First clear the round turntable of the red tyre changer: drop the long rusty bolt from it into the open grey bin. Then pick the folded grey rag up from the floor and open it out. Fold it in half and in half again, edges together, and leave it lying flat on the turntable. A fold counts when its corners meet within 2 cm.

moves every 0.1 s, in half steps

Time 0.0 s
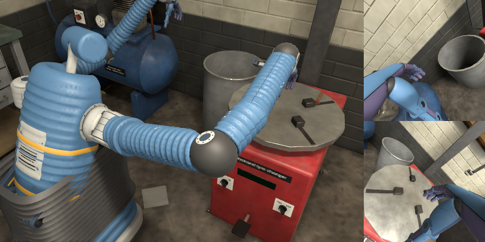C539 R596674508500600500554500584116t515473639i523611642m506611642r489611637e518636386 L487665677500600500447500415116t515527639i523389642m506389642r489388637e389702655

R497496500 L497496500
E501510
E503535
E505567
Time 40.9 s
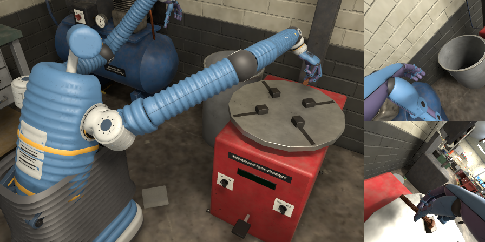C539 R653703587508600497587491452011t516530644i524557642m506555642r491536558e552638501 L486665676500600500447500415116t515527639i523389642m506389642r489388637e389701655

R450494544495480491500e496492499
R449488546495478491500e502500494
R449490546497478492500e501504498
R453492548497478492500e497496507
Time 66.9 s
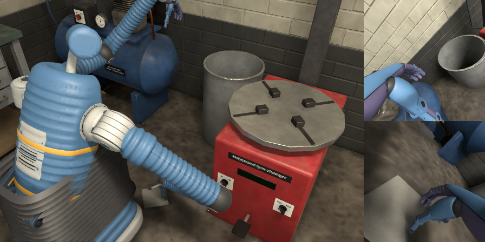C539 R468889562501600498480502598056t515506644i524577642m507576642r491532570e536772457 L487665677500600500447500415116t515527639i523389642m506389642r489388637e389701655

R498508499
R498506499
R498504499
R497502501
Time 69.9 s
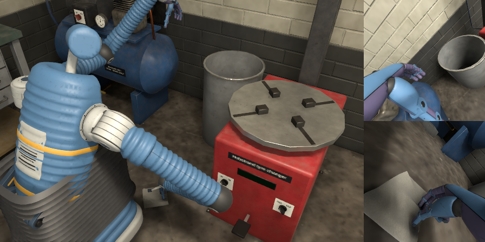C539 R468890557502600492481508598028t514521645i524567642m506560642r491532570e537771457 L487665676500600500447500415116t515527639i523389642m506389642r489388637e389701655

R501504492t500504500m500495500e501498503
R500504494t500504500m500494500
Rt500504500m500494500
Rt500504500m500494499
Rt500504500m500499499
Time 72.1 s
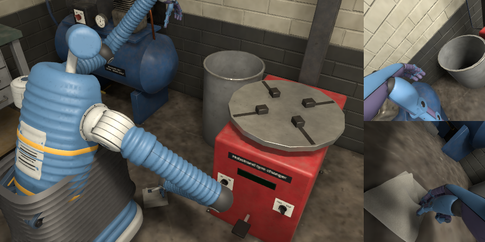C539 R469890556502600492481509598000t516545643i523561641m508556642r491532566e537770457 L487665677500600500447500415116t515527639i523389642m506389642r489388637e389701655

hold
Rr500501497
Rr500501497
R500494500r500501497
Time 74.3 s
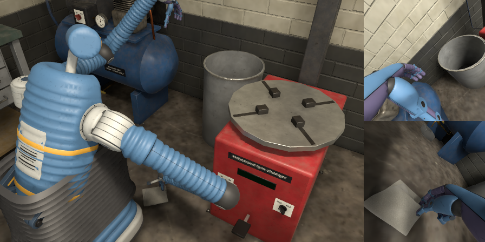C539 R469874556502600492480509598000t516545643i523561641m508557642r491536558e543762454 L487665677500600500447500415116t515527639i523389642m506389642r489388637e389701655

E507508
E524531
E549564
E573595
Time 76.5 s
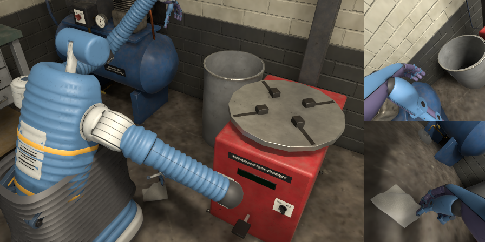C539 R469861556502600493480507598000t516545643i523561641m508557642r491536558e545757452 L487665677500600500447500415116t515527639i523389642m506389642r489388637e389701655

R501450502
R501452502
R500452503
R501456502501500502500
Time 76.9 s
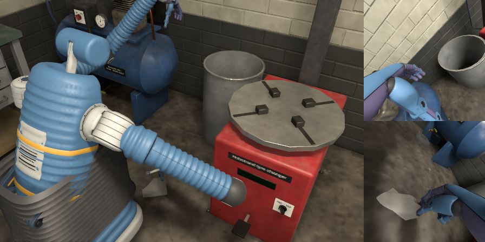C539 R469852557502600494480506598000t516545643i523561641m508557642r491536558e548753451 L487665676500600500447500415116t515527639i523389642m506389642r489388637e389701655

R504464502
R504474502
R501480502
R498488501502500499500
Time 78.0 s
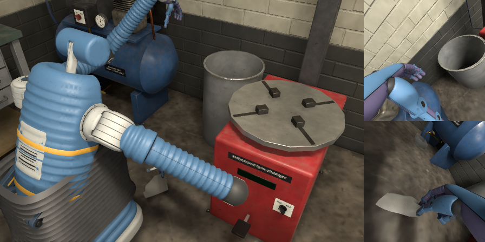C539 R470847557501600495481505598000t516545643i523561641m508557642r491536558e549750450 L487665677500600500447500415116t515527639i523389642m506389642r489388637e389701655

R501484504500502500500
R502468506
R504450509503504500500e511478502
R505440511503504500500
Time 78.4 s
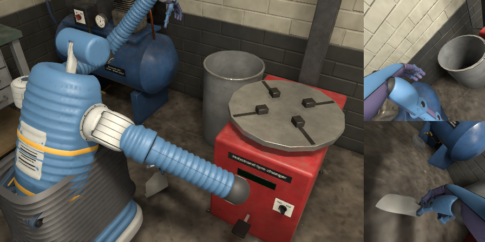C539 R471840559501600496483504598000t516545643i523561641m508557642r491536558e550748450 L487665677500600500447500415116t515527639i523389642m506389642r489388637e389701655

R505434514503506500500
R501434514503506500500
R502436516503506500500
R505438516503504500500
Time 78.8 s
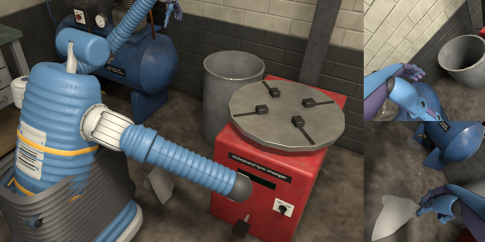C539 R472827562500600498487502599000t516545643i523561641m508557642r491536558e552744449 L487665677500600500447500415116t515527639i523389642m506389642r489388637e389701655

R511442519502504499500
R514444522502506499500e511476512
R516446525503506500500
R514446527503506500500
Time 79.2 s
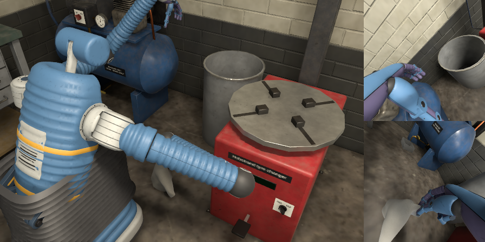C539 R475816567500600500490500600000t516545643i523561641m508557642r491536558e555739451 L487665676500600500447500415116t515527639i523389642m506389642r489388637e389701655

R516450528500508500500 L497498500
R518450531500510500500
R520452535500512500500
R520456538500512500500
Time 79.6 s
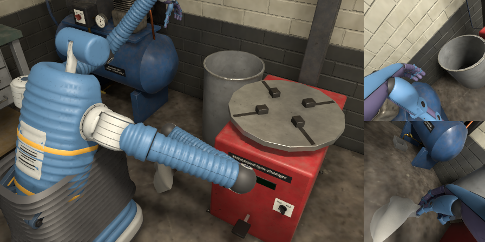C539 R479807573500600500498500600000t516545643i523561641m508557642r491536558e556736454 L487665677500600500447500415116t515527639i523389642m506389642r489388637e389701655

R522460544502512499500
R524460547502512499500e506494535
R524462547500512500500e507492537
R526462546500512500500e505492534
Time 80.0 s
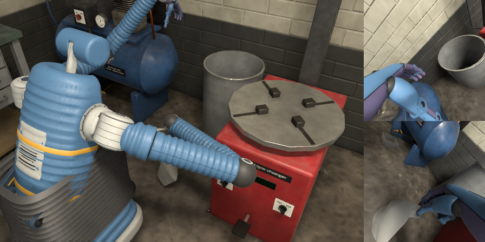C539 R484800583500600500506500600000t516545643i523561641m508557642r491536558e557735460 L487665677500600500447499415116t515527639i523389642m506389642r489388637e389701655

R527464544500512497500
R526464546500512497500
R524464547500512500500
R526462546500512500500
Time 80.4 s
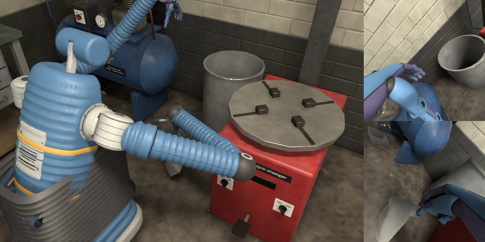C539 R491793592500600500515500599000t516545643i523561641m508557642r491536558e558734467 L487665677500600500447499415116t515527639i523389642m506389642r489388637e389701655

R522466541502512499500
R517472534502510499500
R514480527500508500500e502494523
R500498500500500500500
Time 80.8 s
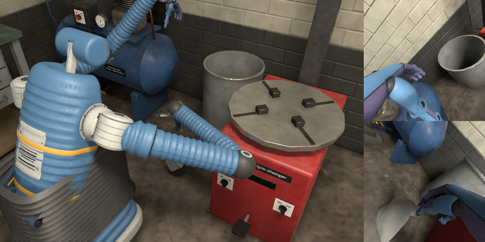C539 R493790595501600500519500598000t516545643i523561641m508557642r491536558e558734470 L486665677500600500447500415116t515527639i523389642m506389642r489388637e389701655

L497496500
hold
hold
hold
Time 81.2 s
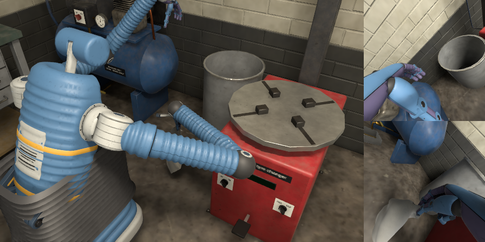C539 R493790595500600500519500598000t516545643i523561641m508557642r491536558e558734470 L486665677500600500447500415116t515527639i523389642m506389642r489388637e389701655

R496494498
R494488495
R490484493
R490484493
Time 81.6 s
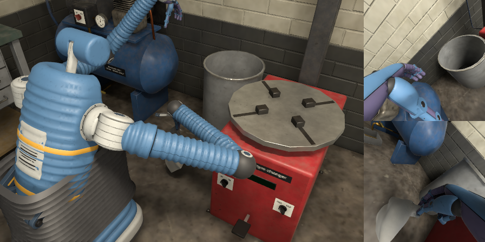C539 R492788595500600500519500598000t516545643i523561641m508557642r491536558e558734470 L487665677500600500447499415116t515527639i523389642m506389642r489388637e389701655

R494490495
L497498500
hold
hold
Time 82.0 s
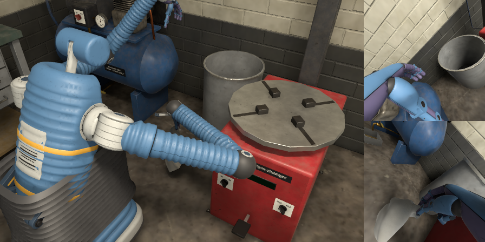C539 R491788594500600500519500598000t516545643i523561641m508557642r491536558e558734470 L487665677500600500447500415116t515527639i523389642m506389642r489388637e389701655

hold
hold
L497496500
hold
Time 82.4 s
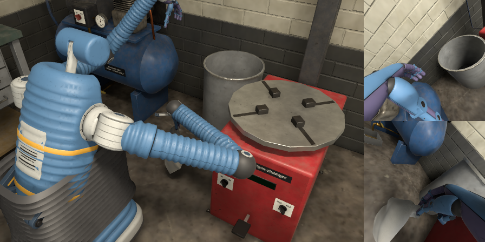C539 R491788594500600500519500598000t516545643i523561641m508557642r491536558e558734470 L487665677500600500447500415116t515527639i523389642m506389642r489388637e389701655

hold
R499496498
hold
hold
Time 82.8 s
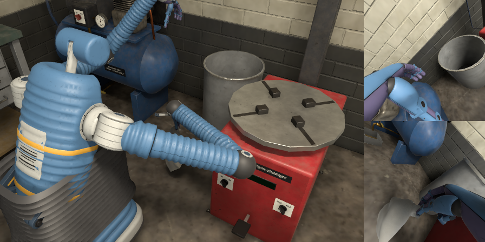C539 R491788594500600500519500598000t516545643i523561641m508557642r491536558e558734470 L487665677500600500447500415116t515527639i523389642m506389642r489388637e389701655

hold
hold
hold
hold
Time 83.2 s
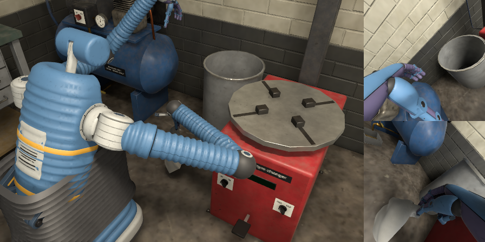C539 R491788594500600500519500598000t516545643i523561641m508557642r491536558e558734470 L487665677500600500447500415116t515527639i523389642m506389642r489388637e389701655

hold
hold
hold
hold
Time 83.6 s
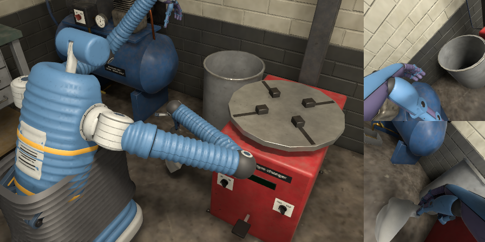C539 R491788594500600500519500598000t516545643i523561641m508557642r491536558e558734470 L487665677500600500447500415116t515527639i523389642m506389642r489388637e389701655

hold
hold
hold
hold
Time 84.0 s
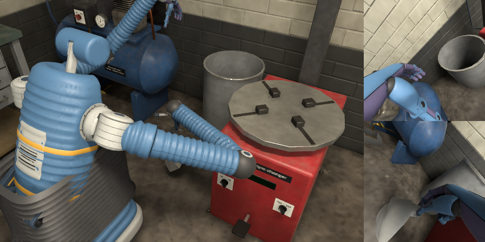C539 R491788594500600500519500598000t516545643i523561641m508557642r491536558e558734470 L487665677500600500447500415116t515527639i523389642m506389642r489388637e389701655

hold
hold
hold
hold
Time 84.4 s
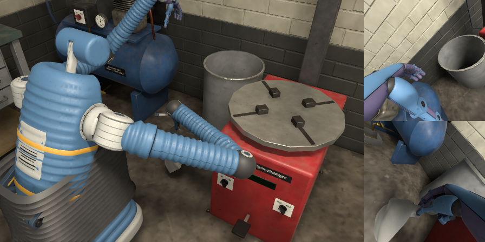C539 R491788594500600500519500598000t516545643i523561641m508557642r491536558e558734470 L487665677500600500447500415116t515527639i523389642m506389642r489388637e389701655

hold
hold
hold
hold
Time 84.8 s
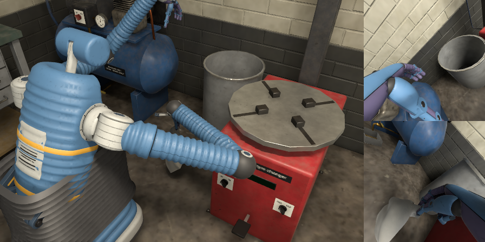C539 R491788594500600500519500598000t516545643i523561641m508557642r491536558e558734470 L487665677500600500447500415116t515527639i523389642m506389642r489388637e389701655

hold
hold
hold
hold
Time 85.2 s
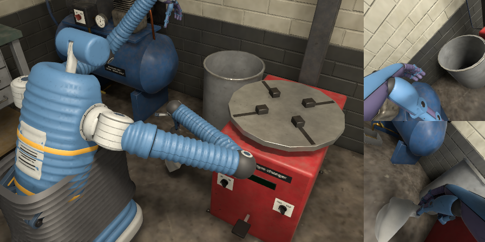C539 R491788594500600500519500598000t516545643i523561641m508557642r491536558e558734470 L487665677500600500447500415116t515527639i523389642m506389642r489388637e389701655

hold
hold
hold
hold
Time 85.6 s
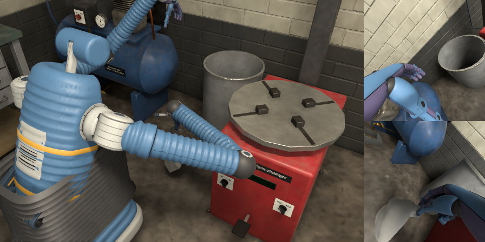C539 R491788594500600500519500598000t516545643i523561641m508557642r491536558e558734470 L487665677500600500447500415116t515527639i523389642m506389642r489388637e389701655

hold
hold
hold
hold
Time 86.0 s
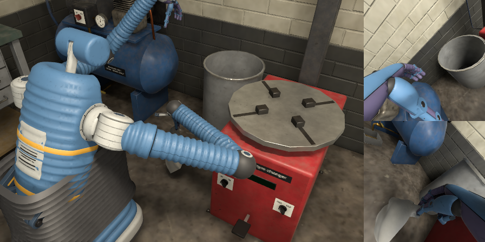C539 R491788594500600500519500598000t516545643i523561641m508557642r491536558e558734470 L487665677500600500447500415116t515527639i523389642m506389642r489388637e389701655

hold
hold
hold
hold
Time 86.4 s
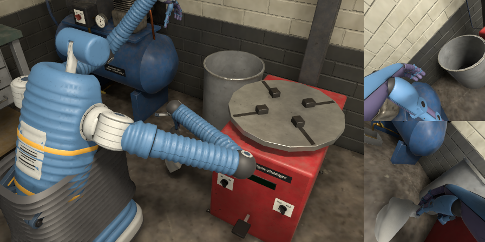C539 R491788594500600500519500598000t516545643i523561641m508557642r491536558e558734470 L487665677500600500447500415116t515527639i523389642m506389642r489388637e389701655

hold
hold
hold
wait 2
Re491524494
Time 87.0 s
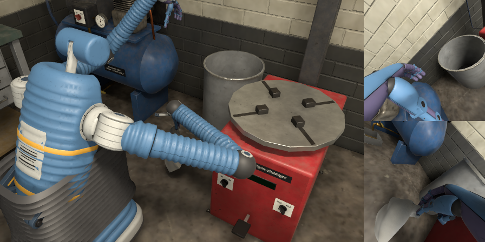C539 R491788594500600500519500598000t516545643i523561641m508557642r491536558e558734470 L487665677500600500447500415116t515527639i523389642m506389642r489388637e389701655

Re483544490
Re479554488
Re477552489
Re476552490
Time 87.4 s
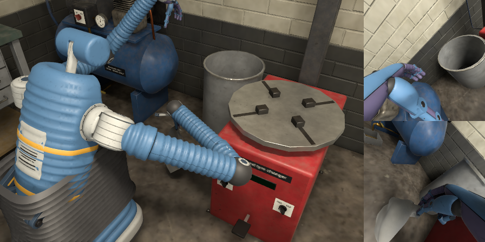C539 R491788594500600500519500598000t516545643i523561641m508557642r491536558e554743468 L487665677500600500447499415116t515527639i523389642m506389642r489388637e389701655

Re474552492
Re471554491
Re470554492
R498496501e468554493
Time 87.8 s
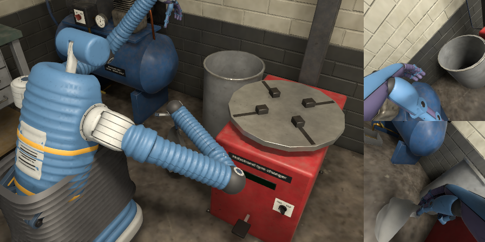C539 R491788594500600500519500598000t516545643i523561641m508557642r491536558e549754466 L487665677500600500447500415116t515527639i523389642m506389642r489388637e389701655

Re465556493
Re464556494
hold
Re489518498
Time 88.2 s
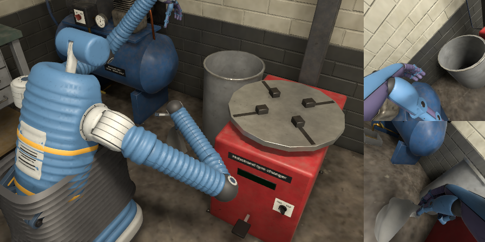C539 R491788594500600500519500598000t516545643i523561641m508557642r491536558e543764465 L487665677500600500447500415116t515527639i523389642m506389642r489388637e389701655

hold
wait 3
R499496498
hold
hold
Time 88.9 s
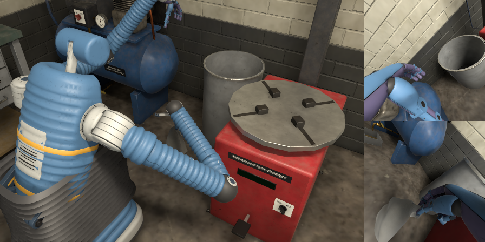C539 R491788594500600500519500598000t516545643i523561641m508557642r491536558e542764464 L487665677500600500447500415116t515527639i523389642m506389642r489388637e389701655

R494496499500498500500 L486516498503504498500t500497501i500503500m500503500r500503500e471514511
R492494499500494500500 L475538496504510495500t500494502i500507500m500507500r500507500e438528523
R484494499500490500500 L461562494506516491500t500491502i500510500m500510500r500510500e399536534
R482494499500488500500 L453576490507522490500t500490501i500510500m500511500r500510500e374538537
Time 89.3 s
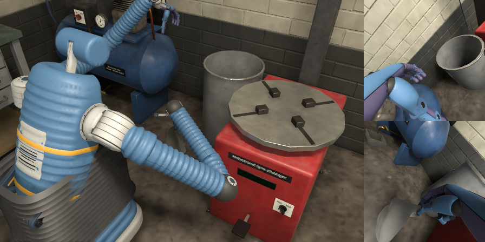C539 R489787594500600500514500599000t516545643i523561641m508557642r491536558e542764465 L481675676504600504440505420107t515519641i523398642m506398642r490397637e378705659

R480492497500488500500 L446582487507524490500t500491502i500510500m500511500r500510500e378556526
R480494497500488500500 L448586486507524490500t500492502i500511500m500511500r500511500e398578510
R483494497500488500500 L451586484507522490500t500489501i500511500m500511500r500511500
R483494497500488500500 L451584484507522490500t500489501i500505500m500501500r500506500
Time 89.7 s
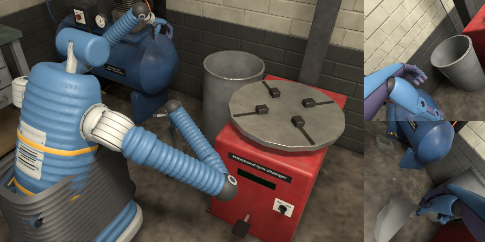C539 R486787594500600500505500600000t516545643i523561641m508557642r491536558e543764466 L472693674512599509428515432080t515506643i523411642m506411642r490410637e355719663

R482494496500488500500 L453588482507524490500t500492503i500503500m500500499r500503500
R482494496500486500500 L455588483507524490500t499507501m500502500r500501500e420598474
R483494497500486500500 L453588482507522490500t500507498i500504500m500505500r500504500e419596467
R483496497500488500500 L453588482507522490500t500501496i500504500m500505501
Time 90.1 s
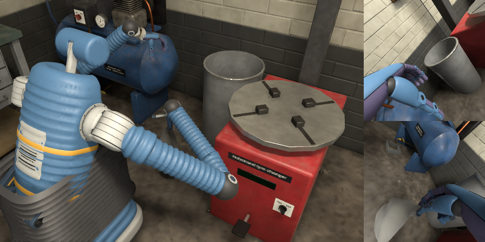C539 R482786593500600500495500600000t516545643i523561641m509557642r491536558e543763466 L463712671521597512420524446082t515511643i523414642m506413642r490414637e337739659

R480496497500488500500 L452588485507522490500m500503500
R480494497500488500500 L455588486507522490500t500495499m500502500
R480494497500486500500 L458590486507524490500t500497500
R482494496500486500500 L458588486506524491500t500496501
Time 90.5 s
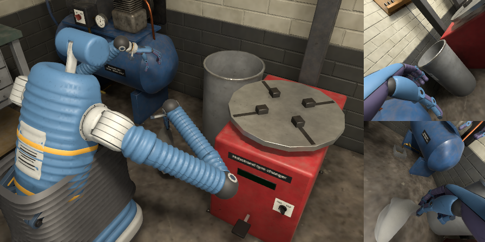C539 R478786593501600500486500599000t516545643i523561641m509557642r491536558e543763467 L454731668530594513414533461074t515505642i523416642m506416642r490415637e317753651

R483494497500488500500 L456586490503526488500t500498501i500502500m500501500
R483494497500488500500 L456584490499528486500t500484503i499510499m500505499
R483494497500488500500 L456588490498528484500t500499500i500499500m501500500
R485496496500488500500 L456588487498528484500t500498500i500499500m501500500
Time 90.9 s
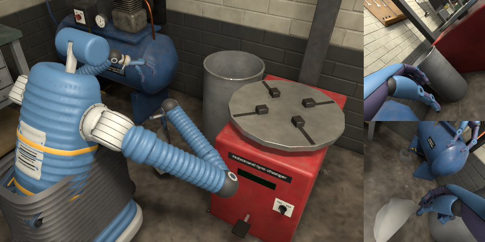C539 R475785592501600500477500597000t516545643i523561641m509557642r491536558e544763469 L446749666542591506412542479063t515497644i523420642m506418642r490415637e296761641

R485496496500488500500i498483494 L457588485499528486500t500506499i501494501m500497501
R486496495500490500500 L457586485499528486500i500498500
R489496495500492500500 L457588482498530484500t500502499
L458592483498530484500
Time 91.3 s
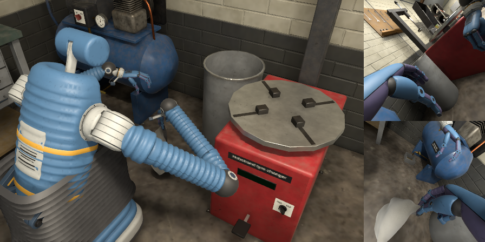C539 R472785592501600500471500596000t516545643i524560641m509557642r491536558e544762470 L437768662552586496414552497070t515502643i523416642m506416642r490415637e279763632

R497496500501498502500 L460592482499528486500
R499496498 L460592482499528486500
L463594483499530486500
L465594486499530486500
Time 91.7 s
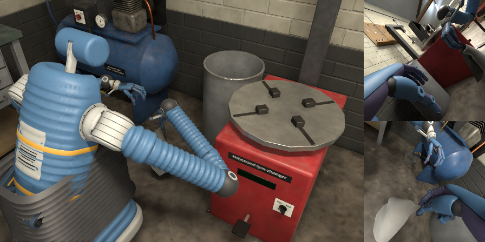C539 R472785592500600500470500596000t516545643i524560641m509557642r491536558e544762469 L429787658558580484421560514070t515501643i523416642m506416642r490415637e272771621

L464592484499530486500t500501500
L463588483499528486500
L464576484501526487500
L470562490500522490500
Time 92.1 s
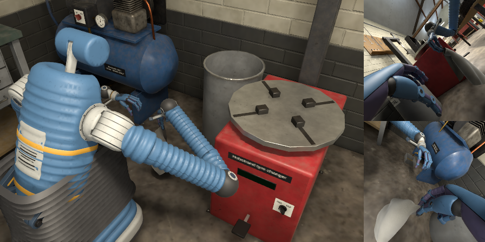C539 R472785592500600500470500596000t516545643i524560641m509557642r491536558e544762469 L422805655562573472432568527071t515502643i523416642m506416642r490415637e275783610

L479544495500518493500e517516490
L485532496501512494500e512510496
L493516497500506497500
hold
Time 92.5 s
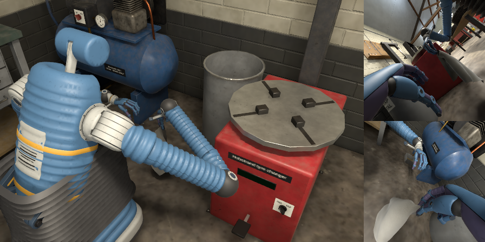C539 R472785592500600500470500596000t516545643i524560641m509557642r491536558e544762469 L419811654563570467437571532071t515502643i523416642m506416642r490415637e277786608

L500496500
hold
hold
hold
hold
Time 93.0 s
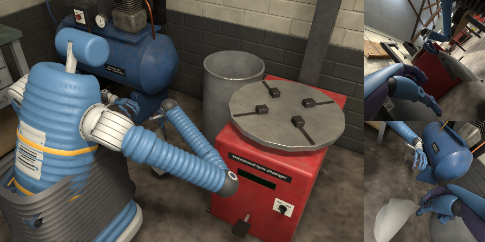C539 R472785592500600500470500596000t516545643i524560641m509557642r491536558e544762469 L419811654563571467437571532071t515502643i523416642m506416642r490415637e277786608

L500494500
hold
L499494498
hold
